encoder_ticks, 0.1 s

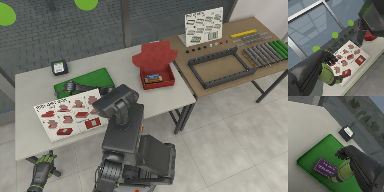R joints 36 29 -19 94 5 -99 54, 560 -348 72, 1 -1 -100, 71 -70 2, 66, tips 15 6 125, 21 88 126, 4 87 125, -12 88 122, -27 89 109. L joints 20 52 10 114 126 -82 -43, 358 218 282, 8 -61 -79, -11 78 -62, 51, tips 15 -14 124, 21 -79 125, 4 -80 125, -12 -80 122, -28 -82 109. Torso joints 377. Base. Camera -135 397 1319, 8 -55 -83, -99 -17 2
2459,2379,1831,3119,2108,920,2664,66,15,6,125,21,88,126,4,87,125,-12,88,122,-27,89,109,2281,2644,2162,3350,3477,1117,1562,51,15,-14,124,21,-79,125,4,-80,125,-12,-80,122,-28,-82,109,377,0,0,2048

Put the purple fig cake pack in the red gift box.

2420,2374,1821,3113,2093,960,2689,66,15,7,125,21,88,126,4,87,125,-12,88,122,-27,90,109,2283,2644,2162,3350,3477,1117,1563,51,15,-14,124,21,-79,125,4,-80,125,-12,-80,122,-28,-82,109,376,0,0,2048
